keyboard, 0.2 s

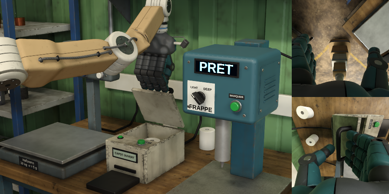R 41 354 1559, 0 100 0, -58 0 -81, 30, tips 0 -30 181, 43 26 183, 14 26 183, -14 26 183, -43 26 183. L -651 273 1588, 0 100 0, 99 0 17, 156, tips 0 97 180, 43 -93 183, 14 -93 183, -14 -93 183, -43 -93 183. Camera 1504, 0 25 97, 100 2 0

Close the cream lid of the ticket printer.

R> x7 thumb 0 6 0 index 0 -5 0 middle 0 -5 0 ring 0 -5 0 little 0 -5 0
